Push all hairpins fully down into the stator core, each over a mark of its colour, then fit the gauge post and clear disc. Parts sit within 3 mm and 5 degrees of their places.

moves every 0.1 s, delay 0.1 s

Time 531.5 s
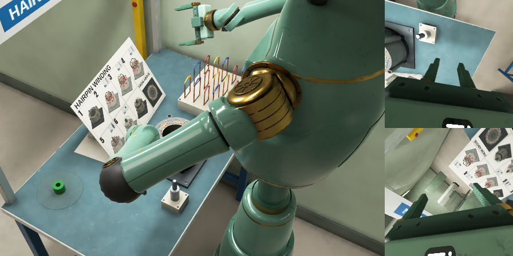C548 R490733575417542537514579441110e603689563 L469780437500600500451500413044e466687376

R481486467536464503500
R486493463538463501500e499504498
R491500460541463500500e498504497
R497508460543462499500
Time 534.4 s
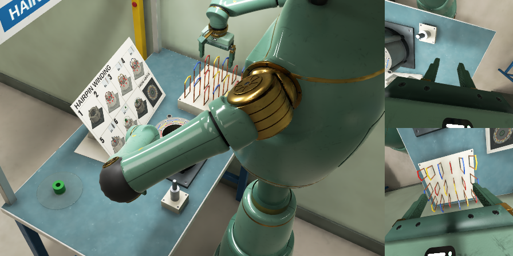C548 R526771573500600500413500549110e592688564 L469781437500600500451500413044e466686376

hold
Re502502501 L500499499e498501499
R500499499e503504502 Le498503498
Re503504503 L500499500e498504498
R500498500e502504503 Le498504498
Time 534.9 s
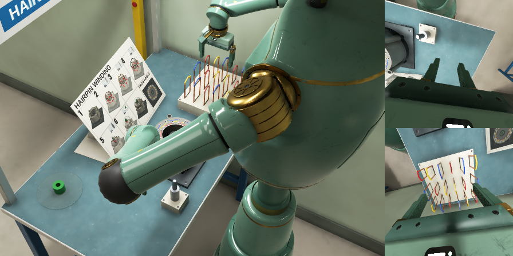C548 R526771573500600500413500549110e592689564 L470780437500600500451500413044e466687375

Re503505503 Le497505497
Re503507503 Le497506497
Re503507504 Le497507496
Re503508504 Le497507496
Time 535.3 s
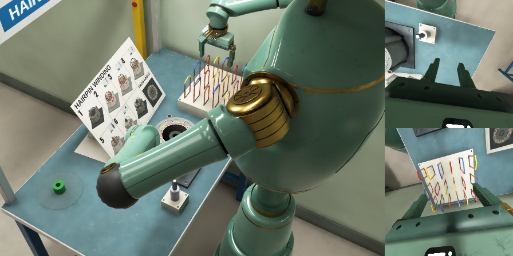C548 R526771573500600500413500549110e594692566 L469780437500600500451500413044e465689374

Re504509504 Le497508496
Re504509504 L500499500e496508496
Re503510505 Le496509496
Re503510504 Le496510496
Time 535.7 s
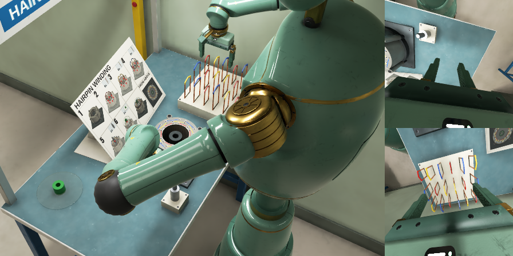C548 R526771573500600500413500549110e595696567 L469780437500600500451500413044e463693372

Re503511504 Le497510496
Re503511504 Le497510497
Re503511504 Le497510497
Re503511504 Le497509497
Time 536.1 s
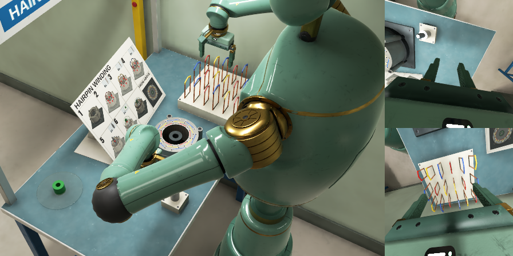C548 R526771573500600500413500549110e596700569 L469780437500600500451500413044e462697370

Re502511503 Le497510497
R500500500500500500500e502511503 Le497509498
Re502511503 Le497509498
Re502511503 L500500500e497509498
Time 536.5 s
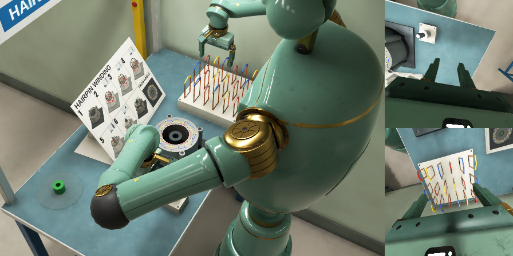C548 R526771573500600500413500549110e597705571 L469780437500600500451500413044e461701369

Re501511503 Le497509498
Re501512503 Le497510498
Re501513503 Le497510498
Re501513503 L500500500e497510498
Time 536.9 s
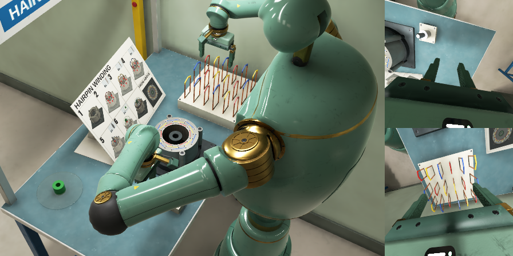C548 R526771573500600500413500549110e598710572 L469780437500600500451500413044e460705368

Re501513503 Le497510499
R501500500e500514503 Le497511499
Re500513502 Le497510499
Re499511502 L500500500e498508499
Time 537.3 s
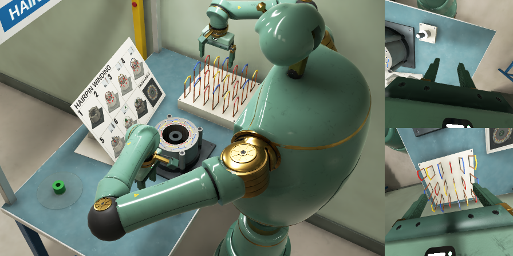C548 R526771573500600500413500549110e598716573 L469780437500600500451500413044e458710367

Re499509502 Le498507500
Re499508502 Le498506500
hold
Re499506501 Le499504500
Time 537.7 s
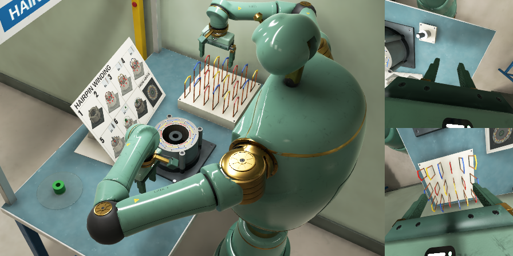C548 R526771573500600500413500549110e598720574 L469780437500600500451500413044e458713366

L500501500
R500501500e499506501 Le499505500
L500500500
hold
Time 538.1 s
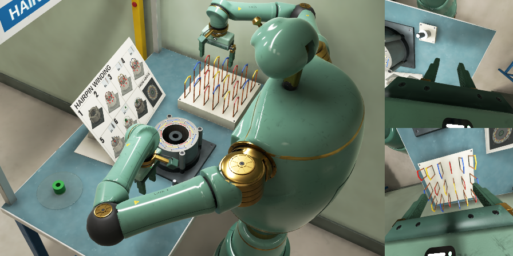C548 R526771573500600500413500549110e598722575 L469781437500600500451500413044e457714366

hold
hold
hold
R506506494500500500460
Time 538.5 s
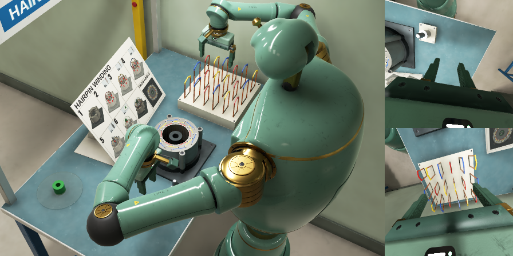C548 R526771573500600500413500549110e598723575 L469780437500600500451500413044e457715366

R513512487500500500460
R520518480500500500460
R525522475500500500460
R527524473500500500466
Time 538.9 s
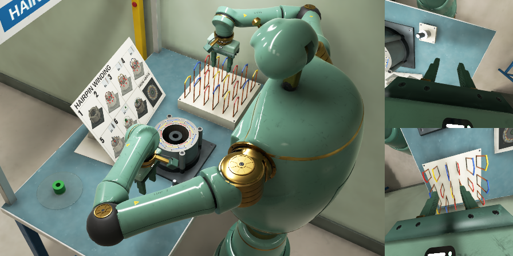C548 R533777567500600500413500549038e603723574 L469781437500600500451500413044e457715366

R528525472
R527525474
R524525477
R515523484499499500500
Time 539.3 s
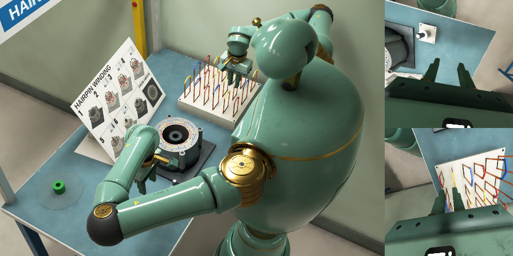C548 R544788556500600501413500549018e612721572 L469781437500600500451500413044e457715366

R507518492
R502510497
hold
R500500500
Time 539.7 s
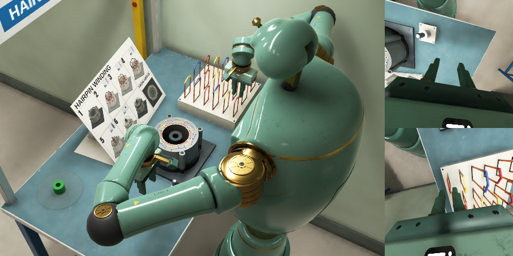C548 R547795552500600500413500549018e615722571 L469781437500600500451500413044e457715366

hold
R500501500
R500506501
R500511501
R500514501
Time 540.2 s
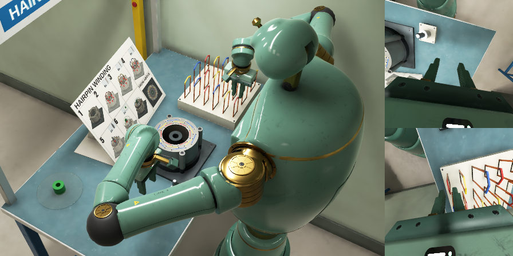C548 R547796553500600500413500549018e614722571 L469781437500600500451500413044e457715366

R500514500
R500509499
R500504499
hold
